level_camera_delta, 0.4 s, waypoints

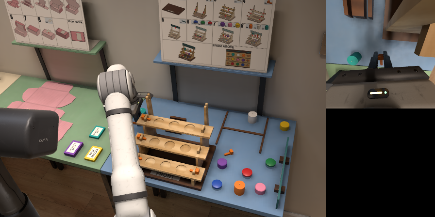R -211 1022 1090, 13 99 -3, -20 0 -98, 15. Base. Camera 1090, -7 66 75, 99 11 0

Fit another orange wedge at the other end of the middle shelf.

R500397454501511501485 B500500500
